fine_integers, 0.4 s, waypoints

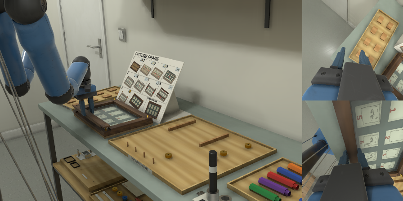R 386 171 913, 1 -4 -100, 100 -2 1, 30. L 393 576 1034, 49 29 -82, 51 -86 0, 46. Base. Camera -209 -1311 1470, 51 80 -31, 83 -55 -5
38619,17097,91260,22232,21695,-306,3038,39308,57583,103412,-27561,-7500,-8580,4617,0,0,0

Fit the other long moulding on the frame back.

38447,17098,91176,22122,21783,-332,0,39308,57587,103405,-27559,-7499,-8579,4617,-3,15,2
